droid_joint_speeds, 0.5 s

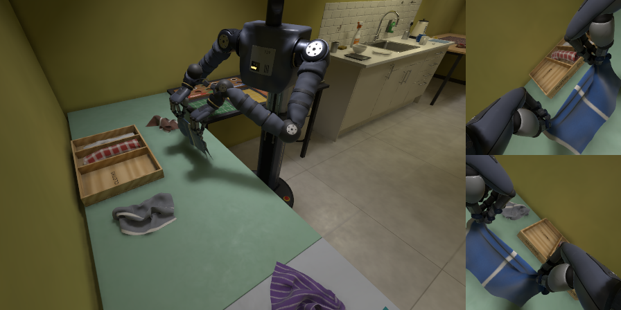R joints 5 47 -18 140 20 -90 46, 425 -249 194, 7 -2 -100, 100 -6 7, 0, tips 13 36 126, 17 51 125, 3 50 127, -12 47 121, -28 49 109. L joints 44 10 -62 111 19 -87 40, 470 -81 193, 7 -2 -100, -84 53 -7, 0, tips 14 -37 126, 20 -50 125, 4 -48 125, -13 -47 121, -28 -48 109. Torso joints 785. Base. Camera 1060 566 732, -63 -48 -61, -62 78 2

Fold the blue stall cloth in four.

[0.02, -0.01, -0.01, -0.02, 0.00, 0.00, -0.01, 1.00, 0.000, 0.000, 0.000, 0.000, 0.000, 0.000, 0.000, 0.000, 0.000, 0.000, 0.000, 0.000, 0.000, 0.000, 0.000, 0.00, 0.00, 0.01, -0.02, 0.01, 0.01, -0.01, 1.00, 0.000, 0.000, 0.000, 0.000, 0.000, 0.000, 0.000, 0.000, 0.000, 0.000, 0.000, 0.000, 0.000, 0.000, 0.000, 0.000, 0.000, 0.000, 0.000]
